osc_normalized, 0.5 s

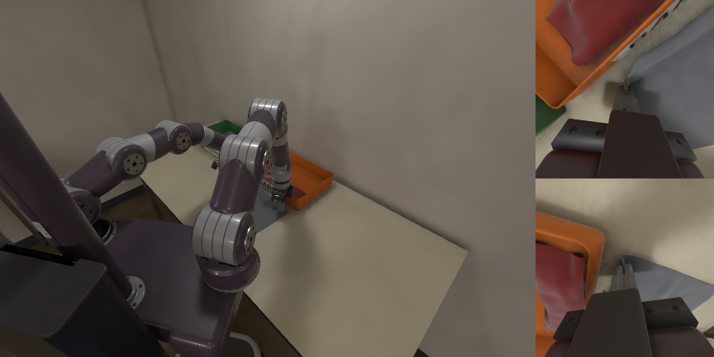R 494 -223 22, 0 0 -100, -99 12 0, 3. L 623 -21 24, 20 -14 -97, -98 -10 -19, 2. Base. Camera -231 -354 760, 76 19 -62, 22 -97 -3

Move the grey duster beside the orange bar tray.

[-0.001, -0.001, 0.005, 0.000, 0.000, 0.000, 0.83, 0.005, 0.001, -0.002, 0.001, 0.004, 0.001, 0.64, 0.000, 0.000, 0.000]
